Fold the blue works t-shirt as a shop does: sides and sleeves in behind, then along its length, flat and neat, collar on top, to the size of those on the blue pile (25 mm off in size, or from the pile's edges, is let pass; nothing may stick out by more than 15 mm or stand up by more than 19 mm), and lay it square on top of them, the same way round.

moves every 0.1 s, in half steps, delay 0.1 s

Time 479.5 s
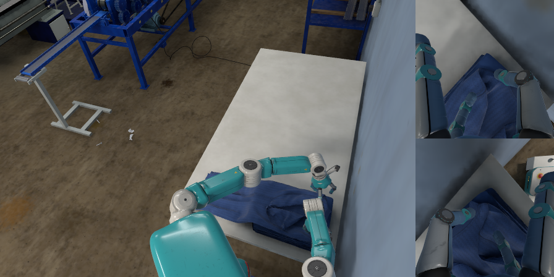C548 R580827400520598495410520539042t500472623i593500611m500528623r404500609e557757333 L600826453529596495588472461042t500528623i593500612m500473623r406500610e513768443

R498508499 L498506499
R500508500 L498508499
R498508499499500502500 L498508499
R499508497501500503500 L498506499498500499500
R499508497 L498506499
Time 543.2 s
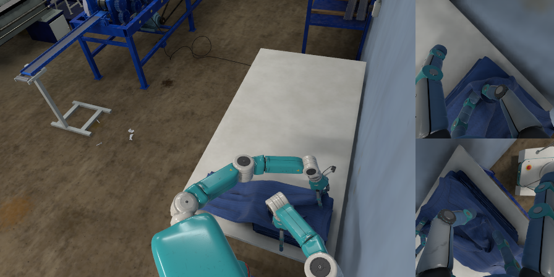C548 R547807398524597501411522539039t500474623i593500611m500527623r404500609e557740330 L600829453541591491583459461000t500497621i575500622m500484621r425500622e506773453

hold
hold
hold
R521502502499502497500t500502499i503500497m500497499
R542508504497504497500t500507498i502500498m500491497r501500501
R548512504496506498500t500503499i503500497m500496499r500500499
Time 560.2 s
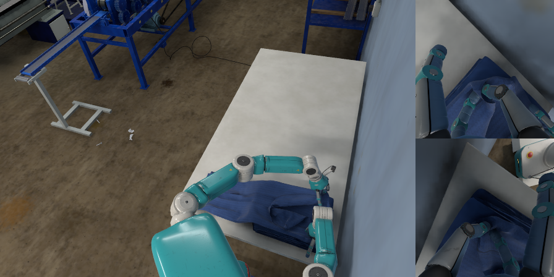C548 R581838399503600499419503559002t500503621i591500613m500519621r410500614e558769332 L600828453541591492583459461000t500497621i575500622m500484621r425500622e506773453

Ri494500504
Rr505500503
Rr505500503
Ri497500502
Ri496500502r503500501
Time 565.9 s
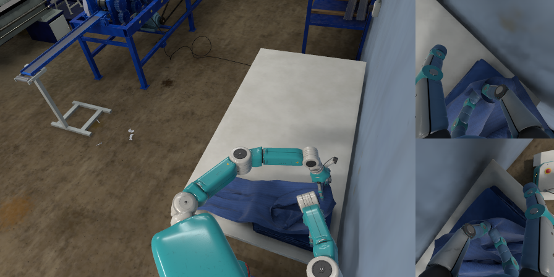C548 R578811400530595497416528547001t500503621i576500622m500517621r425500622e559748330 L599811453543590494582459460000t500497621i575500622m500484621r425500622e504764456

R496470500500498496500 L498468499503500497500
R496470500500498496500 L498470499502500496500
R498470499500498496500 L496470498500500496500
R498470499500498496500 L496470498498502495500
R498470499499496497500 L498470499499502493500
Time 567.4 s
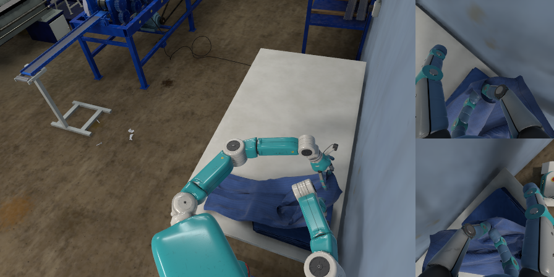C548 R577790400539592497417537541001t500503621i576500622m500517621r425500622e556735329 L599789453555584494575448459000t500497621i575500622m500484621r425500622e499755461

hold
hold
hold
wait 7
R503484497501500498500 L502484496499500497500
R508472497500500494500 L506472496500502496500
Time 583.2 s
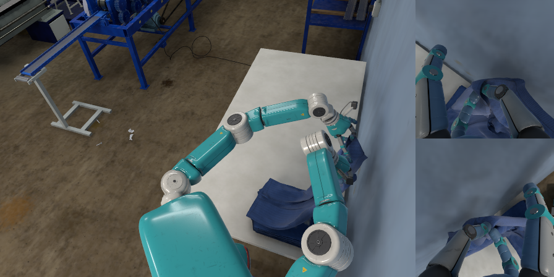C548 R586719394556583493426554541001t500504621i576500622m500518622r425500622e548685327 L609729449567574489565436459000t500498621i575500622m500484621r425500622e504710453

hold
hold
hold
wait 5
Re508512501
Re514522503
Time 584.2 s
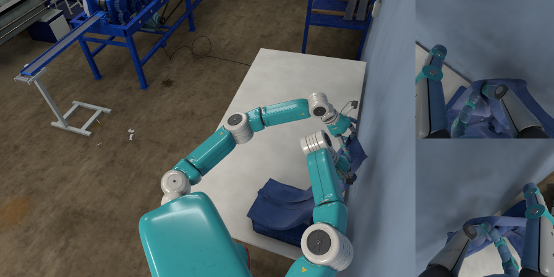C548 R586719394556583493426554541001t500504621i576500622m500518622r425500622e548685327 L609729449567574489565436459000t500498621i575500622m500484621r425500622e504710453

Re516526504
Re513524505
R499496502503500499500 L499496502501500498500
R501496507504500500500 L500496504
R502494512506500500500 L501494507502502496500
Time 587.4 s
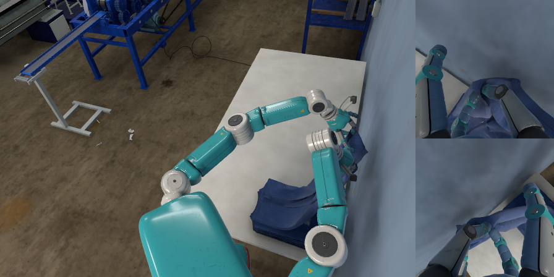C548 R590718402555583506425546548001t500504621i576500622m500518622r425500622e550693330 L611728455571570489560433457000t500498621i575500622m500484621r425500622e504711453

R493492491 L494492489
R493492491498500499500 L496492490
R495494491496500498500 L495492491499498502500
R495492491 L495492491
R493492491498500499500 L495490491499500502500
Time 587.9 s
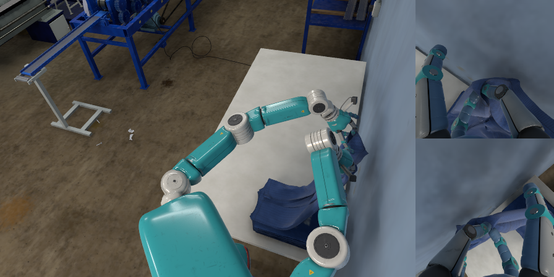C548 R589717400556583504425548546001t500504621i576500622m500518622r425500622e551692329 L611727453570571489561433458000t500498621i575500622m500484621r425500622e504710453

R493492491497502501500 L493490491
hold
R497496497
L498498499
hold
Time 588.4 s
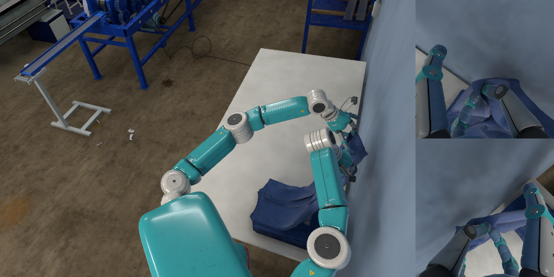C548 R588716399555583503426548546001t500504621i576500622m500518622r425500622e551692328 L610726452569571489562434458000t500498621i575500622m500484621r425500622e504709453

hold
hold
hold
L496496498
hold
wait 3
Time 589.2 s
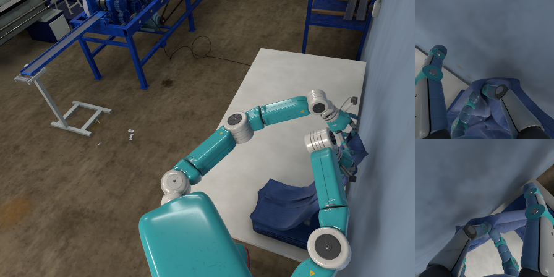C548 R588716399555583503426548547001t500504621i576500622m500518622r425500622e551692328 L610727451569571489562434458000t500498621i575500622m500484621r425500622e504709453

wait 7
R497494501 L498494499
R497490501501498498500 L497492501
R497488501 L499490502
R499488502 L499490502
L499492502
R497494501 L497492503
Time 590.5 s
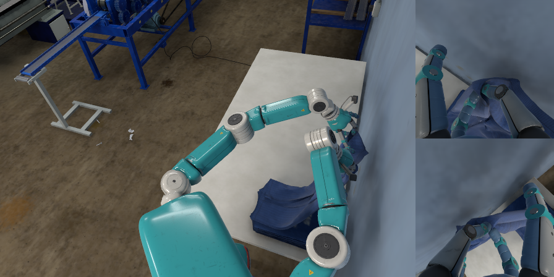C548 R588715399556583503426548546001t500504621i576500622m500518622r425500622e550691329 L610725452569571489562434458000t500498621i575500622m500484621r425500622e504709452

L497494501
hold
hold
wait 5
R496490498e496486498 L498490499e500492500
R496482498e494472498 L498482499e500482500
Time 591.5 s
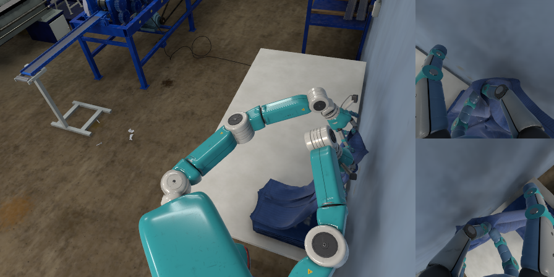C548 R588714400556583503426548546001t500504621i576500622m500518622r425500622e550691329 L610725452569571489562434458000t500498621i575500622m500484621r425500622e504708452

R497480497e494470498 L496478498e501482503
Re496482498 Le501492503
hold
hold
hold
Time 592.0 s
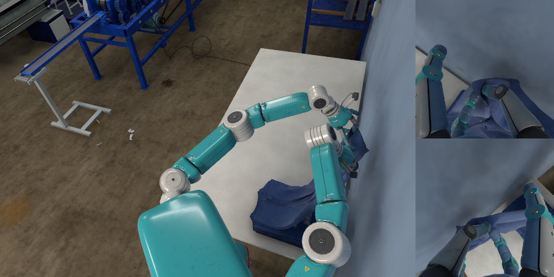C548 R588712400556583503426548546001t500504621i576500622m500518622r425500622e549686328 L610722452569571489562434458000t500498621i575500622m500484621r425500622e504705452

hold
hold
hold
R498496499
hold
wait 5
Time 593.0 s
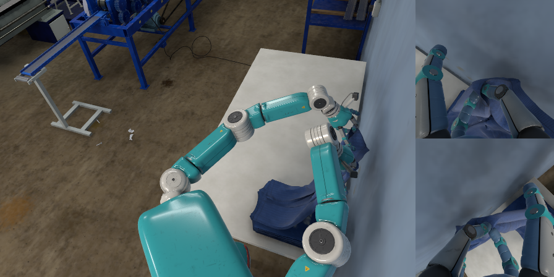C548 R588712400556583503426548546001t500504621i576500622m500518622r425500622e549686328 L610722452569571489562434458000t500498621i575500622m500484621r425500622e504705452

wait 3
R496508494499500502500 L496506494
R495518491 L495516491499500502500
R495520491 L495520491
R497520492498500499500 L495520491498500504500
R495520491497500501500 L495518491
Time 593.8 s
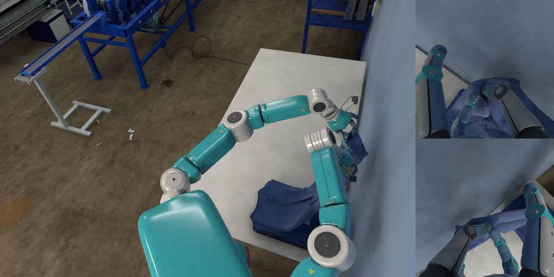C548 R588716398555583503425548546001t500504621i576500622m500518622r425500622e551687326 L610726451569572489562434458000t500498621i575500622m500484621r425500622e504707453

R493520491 L494518489501500503500
R495520491 L493520491501498503500
R497520492 L495518491
R496512494497500501500 L496508494499500502500
hold
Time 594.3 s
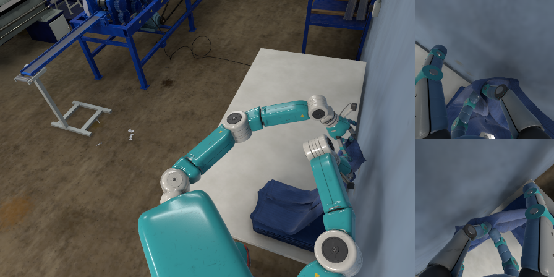C548 R587722397555584502425548545001t500504621i576500622m500518622r425500622e555689324 L609732449567574489564436458000t500498621i575500622m500484621r425500622e503710455

R496496498500500500500 L498496499
hold
hold
hold
hold
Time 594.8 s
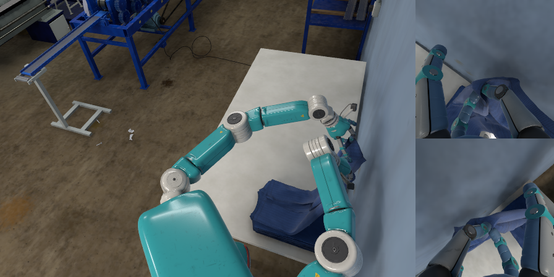C548 R587722396555584502425548545001t500504621i576500622m500518622r425500622e555689324 L609732449566574489565436459000t500498621i575500622m500484621r425500622e503710454

hold
hold
R496504498e499506502 L496504498e499506502
R497518501e497520501 L496518498e499520502
R498532499e499534502 L498532499e499536502
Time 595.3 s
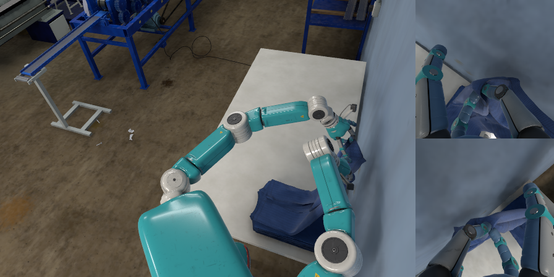C548 R587724396555584501425548545001t500504621i576500622m500518622r425500622e555689324 L609734449566574489564436458000t500498621i575500622m500484621r425500622e503710454

R498544499e502542501 L500544500e499546502
R499550497e503544499 L498550499e498550504
R496546498e503544499 L498546499e498548504
R496538498e500542500 L496538500e499544502
R498536499e499540502 L496536498e499542502
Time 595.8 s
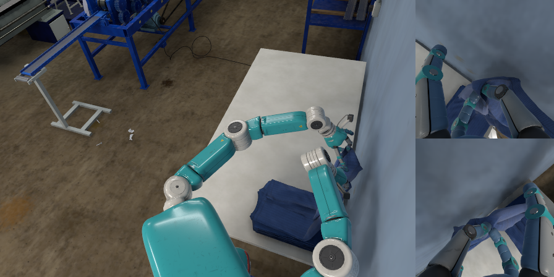C548 R587737397555584501425548545000t500504621i576500622m500518622r425500622e556700324 L609747449566574489565436459000t500498621i575500622m500484621r425500622e503722455

R498538499e500540500 L498538499e499542502
R498536499e500540500 L498538499e499542502
R498530499e500538500 L498530499e500538500
R496518498e497528501 L496516498e501528498
hold
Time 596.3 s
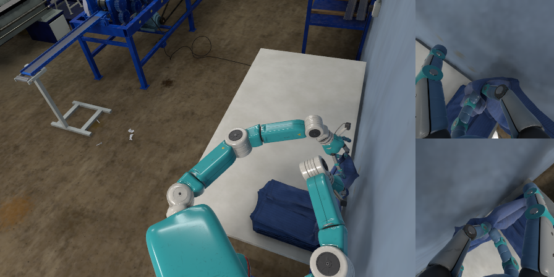C548 R587747397555584502425548545000t500504621i576500622m500518622r425500622e555711324 L609757449566574489565436459000t500498621i575500622m500484621r425500622e503733455

R497496497
hold
hold
hold
hold
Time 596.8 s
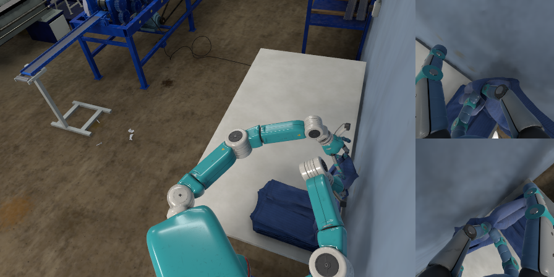C548 R587747396555584502425548545000t500504621i576500622m500518622r425500622e555712324 L609757449566574489565436459000t500498621i575500622m500484621r425500622e503735455

hold
hold
hold
hold
hold
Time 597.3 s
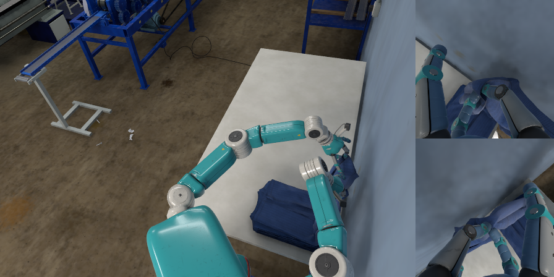C548 R587747396555584501425548545000t500504621i576500622m500518622r425500622e555713324 L609757449566574489565436459000t500498621i575500622m500484621r425500622e503735455

hold
hold
hold
hold
hold
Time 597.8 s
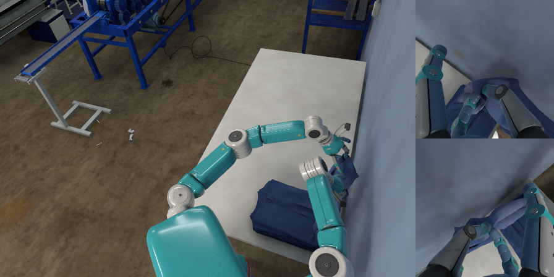C548 R587747396555584501425548545000t500504621i576500622m500518622r425500622e555713324 L609757449566574489565436458000t500498621i575500622m500484621r425500622e503735455

hold
hold
hold
hold
hold
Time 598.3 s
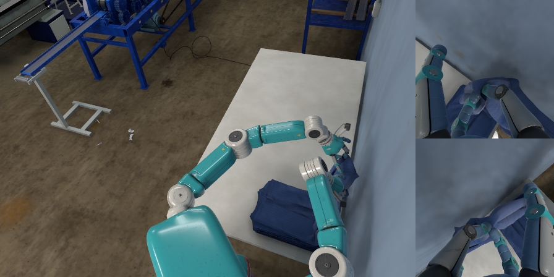C548 R587747396555584501425548545000t500504621i576500622m500518622r425500622e555713324 L609757449566574489565436458000t500498621i575500622m500484621r425500622e503735455

hold
hold
hold
hold
hold
hold
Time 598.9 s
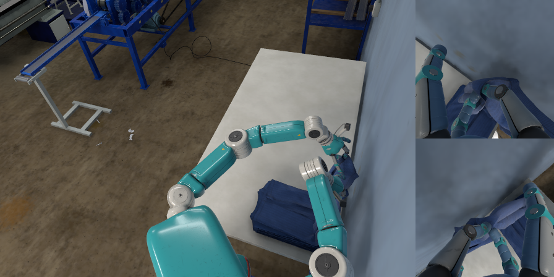C548 R587747396555584501425548545000t500504621i576500622m500518622r425500622e555713324 L609757449566574489565436458000t500498621i575500622m500484621r425500622e503735455

hold
hold
R498506499e499508502 L498506499e500510500
R498520499e499522502 L498520499e502526501
R498528499e500530500 L498530499e501536503
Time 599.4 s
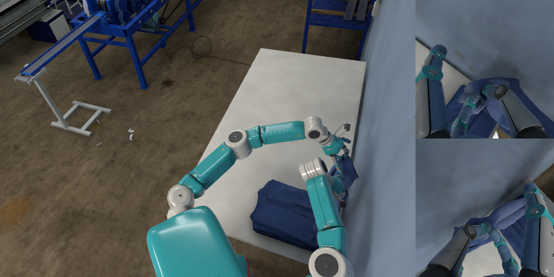C548 R587749396555584501425548545000t500504621i576500622m500518622r425500622e555713324 L609759449566574489564436458000t500498621i575500622m500484621r425500622e503735455

R498524499e500526500 L498524499e499530502
R496510498 L498510499e497516501
hold
hold
hold
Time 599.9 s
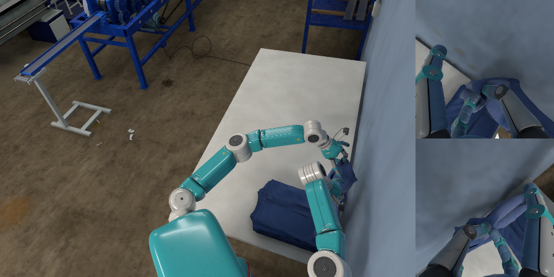C548 R587753396555584502425548545000t500504621i576500622m500518622r425500622e555718324 L609763449567574489564436459000t500498621i575500622m500484621r425500622e503741455

L498498499
hold
hold
hold
hold
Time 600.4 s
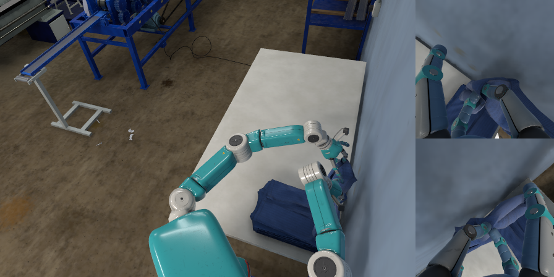C548 R587753396555584501425548545000t500504621i576500622m500518622r425500622e555718324 L609763449566574489565436458000t500498621i575500622m500484621r425500622e503741455

hold
hold
hold
hold
hold
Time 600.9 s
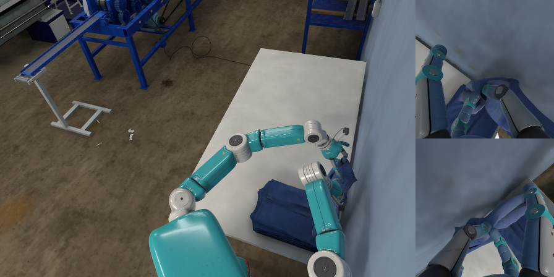C548 R587753396555584501425548545000t500504621i576500622m500518622r425500622e555718324 L609763449566574489565436458000t500498621i575500622m500484621r425500622e503741455

R491504501501500503500 L491504501
R483512504501500507500 L483512504501498503500
R480516507501498509500 L480514507502498505500
R483516506501498507500 L482514508502500505500
R483516504501498507500 L483514506500500504500
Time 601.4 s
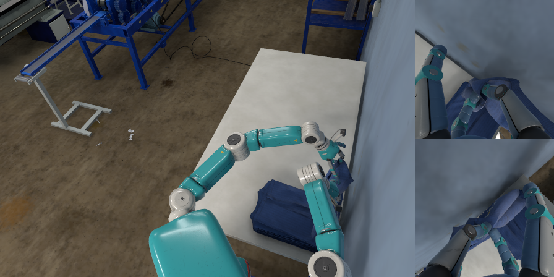C548 R584757398550586502422544545000t500504621i576500622m500518622r425500622e556719324 L606766450565576490566438458000t500498621i575500622m500484621r425500622e501742458

R481516505501498509500 L481516505500498504500
R480516507501498509500 L481514505500498504500
R481514505503498508500 L481514505500500504500
R481514503503498508500 L481514503502500505500
R483514504501498507500 L483514506
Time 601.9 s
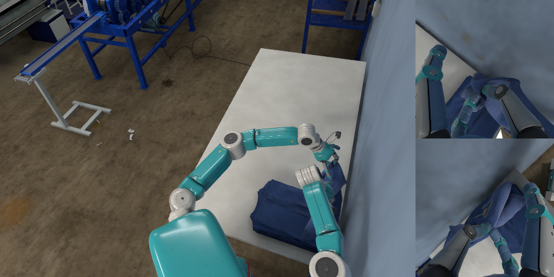C548 R579762399544590505418537544000t500504621i576500622m500518622r425500622e557722325 L601771452561578491569441459000t500498621i575500622m500484621r425500622e498743461

R482516508501498507500 L482512508501500503500
R480516507501498507500 L480514507
R481514505501498507500 L481514505499498502500
R483514504501498507500 L483516506498498504500
R483514506503500508500 L483514506
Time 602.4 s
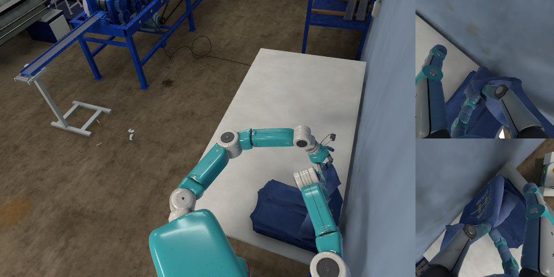C548 R575767401537593507415531543000t500504621i576500622m500518622r425500622e557725325 L597776454560580492571443459000t500498621i575500622m500484621r425500622e494745464

R483514506503500508500 L483514506
R481516505501498507500 L480516507501500503500
R480516507501498507500 L480516507
R480514507501498507500 L483514506499500502500
R483512506502498505500 L483514506499500502500
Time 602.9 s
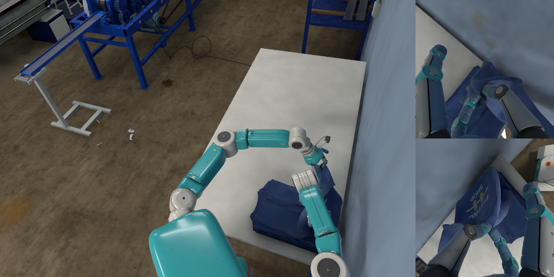C548 R570772403530595509413524542000t500504621i576500622m500518622r425500622e558727326 L592781456558581492572445459000t500498621i575500622m500484621r425500622e490747467

R490508503
hold
L498496499
hold
hold
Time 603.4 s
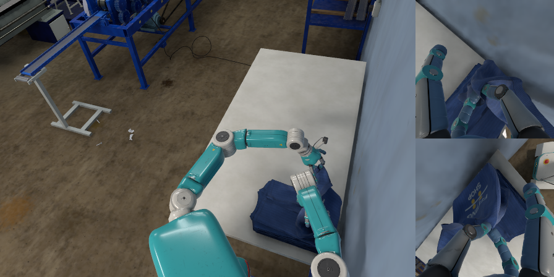C548 R568774404529595510412522542000t500504621i576500622m500518622r425500622e558729326 L590783456557582492573445459000t500498621i575500622m500484621r425500622e489748469

hold
hold
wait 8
R488504502500500504500 L491502501
R483510506501498507500 L483510504501500503500
R480512507501498509500 L479512509500500504500
